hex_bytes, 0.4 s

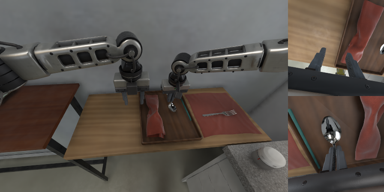R 133 395 372, -1 99 10, -100 0 -10, 5. L -40 314 286, 0 100 0, 100 0 8, 50. Base. Head -5 45. Camera 444, 0 71 71, 100 0 0

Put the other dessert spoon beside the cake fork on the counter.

8BC5DD6937B47F1558F3B8008008008008008008B2800800800800800
